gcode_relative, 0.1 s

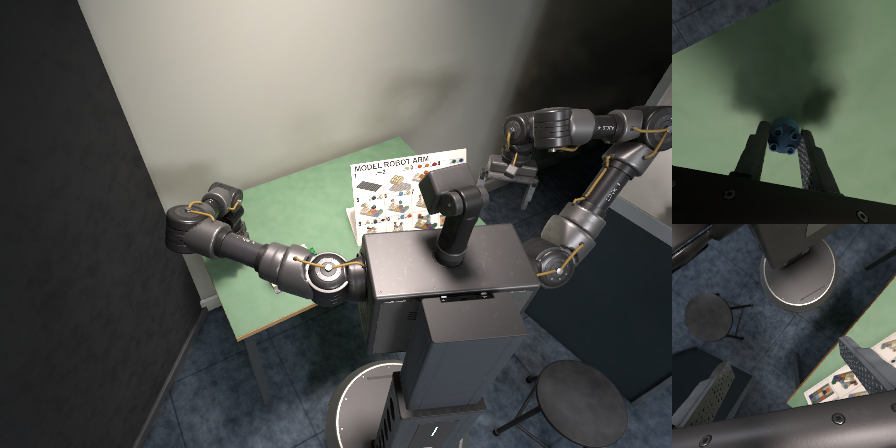R 266 -216 1170, -21 6 -98, 30 95 0, 110. L 448 535 782, 0 0 -100, 97 -24 0, 30. Base. Camera -503 311 2022, 65 -7 -76, -10 -99 1

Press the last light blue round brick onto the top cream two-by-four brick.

T2 G91 G1 X-3.2 Y-13.7 Z15.5 A0.0 B0.0 C3.2 S0.0
